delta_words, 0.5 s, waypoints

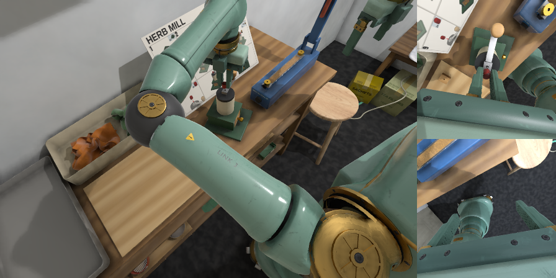R 411 396 528, 0 100 0, 88 0 48, 110. L 18 450 456, 0 100 0, 92 0 -40, 15. Base. Camera 641, -6 86 50, 100 7 0

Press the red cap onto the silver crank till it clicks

R right 0 L right 3 down 3 away 1 tipaway 0 close 15 B500500500
